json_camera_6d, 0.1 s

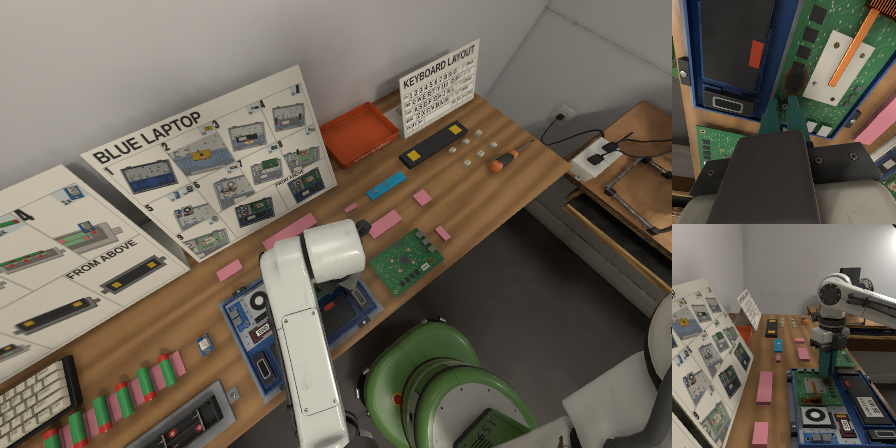R -2 121 519, 0 38 93, -90 -41 16, 12. Base. Head -35 68. Camera 569, 0 -38 -93
{"arm": {"position": [-0.002, 0.121, 0.519], "rotation": [-0.439, 0.831, -0.341, -0.898, -0.408, 0.163], "gripper": 0.012}, "base": [0.000, 0.000, 0.000], "head": [-0.610, 1.185]}

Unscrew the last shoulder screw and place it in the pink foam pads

{"arm": {"position": [-0.003, 0.120, 0.518], "rotation": [-0.665, 0.691, -0.282, -0.746, -0.616, 0.251], "gripper": 0.012}, "base": [0.000, 0.000, 0.000], "head": [-0.610, 1.185]}
